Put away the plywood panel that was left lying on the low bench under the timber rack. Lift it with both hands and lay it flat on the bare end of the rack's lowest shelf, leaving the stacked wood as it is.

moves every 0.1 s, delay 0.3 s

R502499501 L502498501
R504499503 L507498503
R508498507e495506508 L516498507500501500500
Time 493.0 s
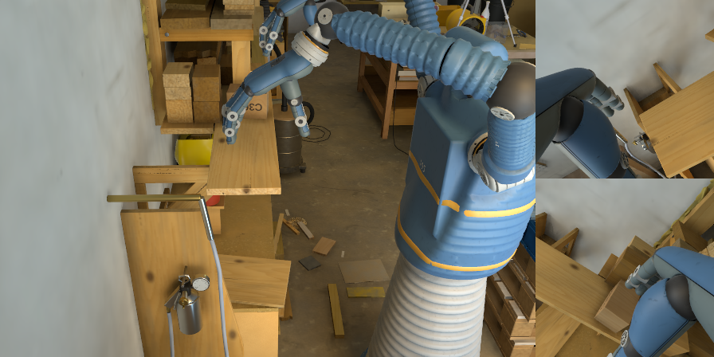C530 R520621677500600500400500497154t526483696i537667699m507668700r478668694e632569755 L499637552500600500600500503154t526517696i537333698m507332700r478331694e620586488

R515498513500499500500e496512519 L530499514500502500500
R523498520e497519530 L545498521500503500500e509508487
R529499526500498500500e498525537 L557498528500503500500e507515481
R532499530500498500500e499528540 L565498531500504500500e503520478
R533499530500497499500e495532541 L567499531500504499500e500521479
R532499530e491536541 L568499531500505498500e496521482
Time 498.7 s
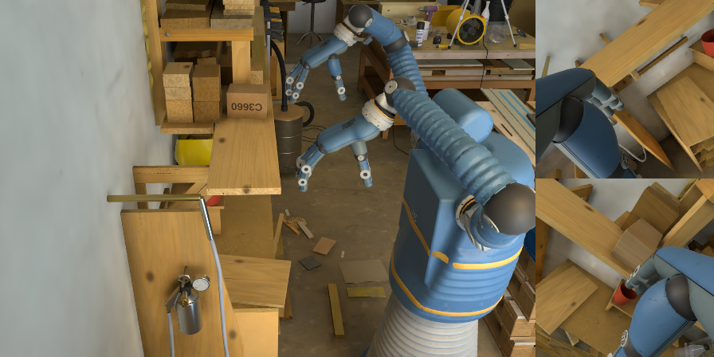C530 R544670698500600500400500492154t526483696i537667698m507668700r478668694e633644786 L548686574500600500600500492154t526517696i537333698m507332700r478331694e627646475

R501508499e491508503 L501507501
R500518499e483516507 L501517502500500499500
R500534498e473529513 L500532503
R499548498500500499500e467538517 L498545505500501498500
R499561497e470540518 L496556506499501498500
R499569497500499497500e477536516 L494563508
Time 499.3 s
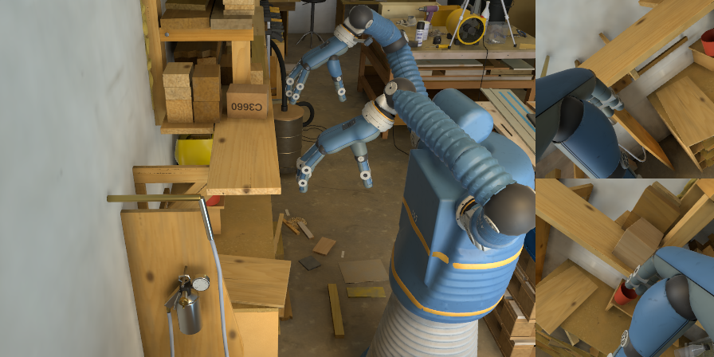C530 R544673698500600500400500492154t526483696i537667698m507668700r478668694e630648787 L548689574500600500600500492154t526517696i537333698m507332700r478331694e626647475

R498572496e484531514 L491566508499502498500
R497573495500498497500e487527511 L489567509
R494573494501498497500e486524509 L484567509500502498500
R490573494e484522506 L479566508500502498500
R484573494501498497500e480520502 L473566508499502498500
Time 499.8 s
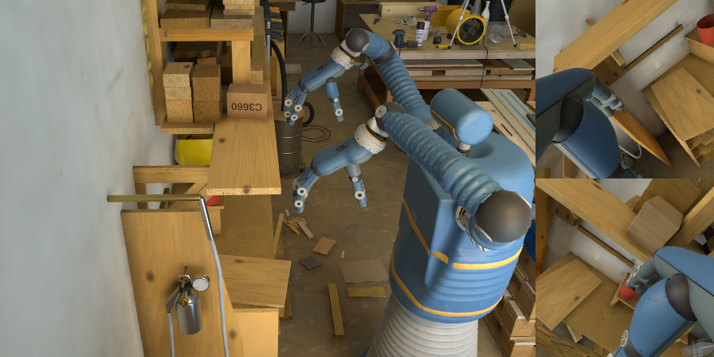C530 R543696697501600501400501491154t526483696i537667698m507668700r478668694e622661794 L545710577503600498600497491154t526517696i537333698m507332700r478331694e620652474

R479572494e480514499 L469565508499502498500
R475570494501498497500 L465564509499502498500
R472568494501498498500 L462563509499502499500
R470566494501498498500 L460562508499502499500
R468566494501498499500e468512489 L458562508499502500500
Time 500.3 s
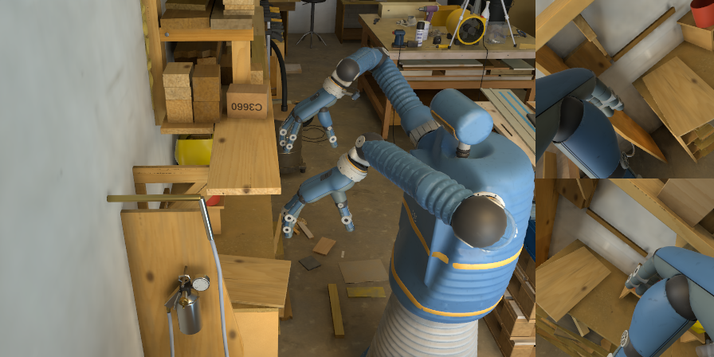C530 R537724695505600503401506489154t526483696i537667698m507668700r478668694e616667795 L536735580506600496599493489154t526517696i537333698m507332700r478331694e607656478

R467565494501498499500e465514487 L458562508500502500500
R466566494501498499500e462516485 L459562508500502500500
R466566494501498499500e461517484 L460562508500502500500
R466566493501498499500e461518482 L461563507499502500500e458532521
R467567494501498500500e460519481 L461562508499502501500e460535523
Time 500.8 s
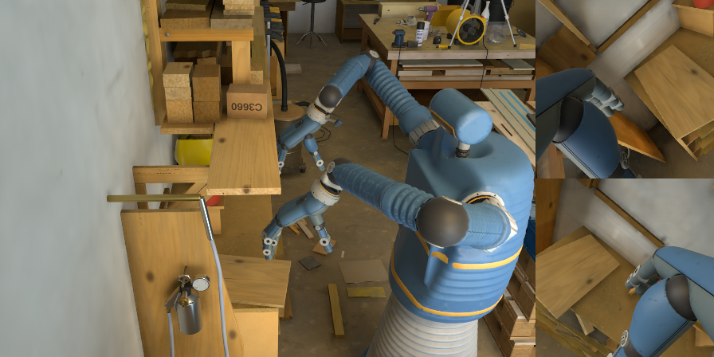C530 R525752693511599506402511486154t526483696i537667698m507668700r478668694e604670790 L520761584511599494598489485154t526517696i537333698m507332700r478331694e591663486

R466566494501498500500e460520478 L461562508499503501500
R467567494502498500500e460522478 L460560508499503500500
R466566494501498500500e459524475 L460558508499503500500
R466567494501498500500e459527474 L459556508499502500500
R465566494501498500500e460528473 L459554507499502500500
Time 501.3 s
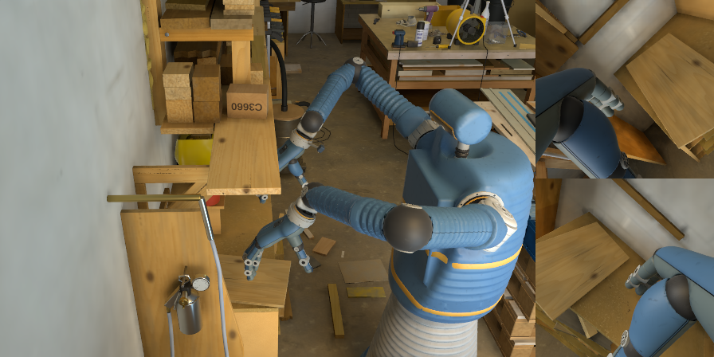C530 R513775691514599508402515484154t526483696i537667698m507668700r478668694e590676783 L506782587513599491597486483154t526517696i537333698m507332700r478331694e577674495

R466564494501498500500e462530473 L460551508499502500500
R468561494501498500500e464531473 L461548508499502500500
R471554495501498501500 L465542507499502501500
R475546496501499501500 L469536505500502501500
R480536497 L476528504
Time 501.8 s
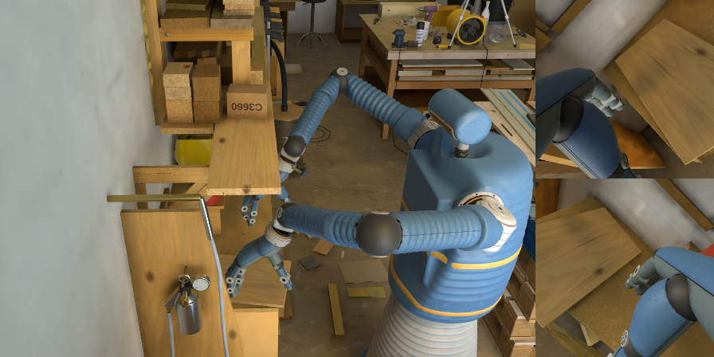C530 R501800689518598511404519482154t526483696i537667698m507668700r478668694e575685774 L491803591517598488596481480154t526517696i537333698m507332700r478331694e565686507

R486526497500499502500 L482520502500501502500
R491515498 L489512501
hold
R497501500500500502500
hold
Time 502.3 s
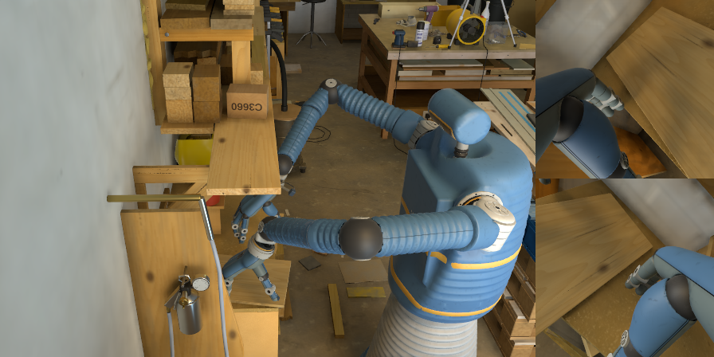C530 R493816688519597512404521480154t526483696i537667698m507668700r478668694e568692767 L481816593519597487595479478154t526517696i537333698m507332700r478331694e559694514

hold
hold
R501498499
hold
R501498499 L500498499
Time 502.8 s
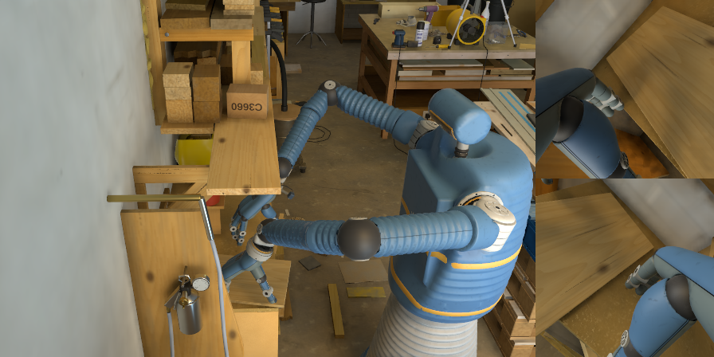C530 R491818688517598512404519480154t526483696i537667698m507668700r478668694e568692767 L480817593517598487596481478154t526517696i537333698m507332700r478331694e559694514

R500498498 L500499498
L499499498
hold
hold
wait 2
L502499500
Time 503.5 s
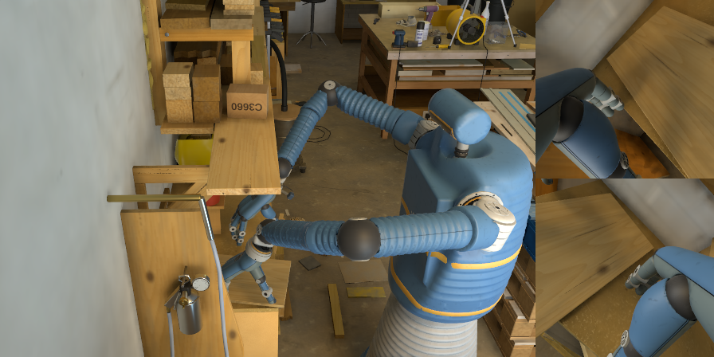C530 R491818687517598512404519480154t526483696i537667698m507668700r478668694e567692767 L479818593517598487596481478154t526517696i537333698m507332700r478331694e559694514

R502500499 L503500501500499500500
R502502498500499500500 L503502502500497500500
R503503498 L504504503
R503504498500498500500 L504505504500496501500
R503504498 L504505504501496501500
R503504497500498500500 L504505504501496501500
R503503497 L504505504500496501500
R502503497 L504505504500497501500
